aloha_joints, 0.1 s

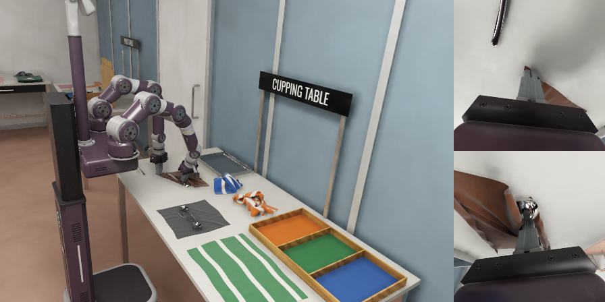R joints -16 54 47 54 51 33 -130, 447 24 25, -9 42 -91, -98 -20 0, 0. L joints 0 46 43 91 15 0 -86, 369 190 13, 0 0 -100, 94 33 0, 2. Torso joints 805. Base. Camera -324 -1560 885, 52 78 -36, 84 -53 6
[0.003, 0.795, 0.753, 1.595, 0.257, -0.004, -1.494, 0.02, -0.287, 0.934, 0.824, 0.951, 0.884, 0.580, -2.274, 0.00, 0.805, 0.000, 0.000, 0.000]

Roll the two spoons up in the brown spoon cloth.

[0.003, 0.803, 0.749, 1.595, 0.258, -0.006, -1.494, 0.00, -0.258, 0.940, 0.814, 0.947, 0.851, 0.601, -2.285, 0.05, 0.805, 0.000, 0.000, 0.000]
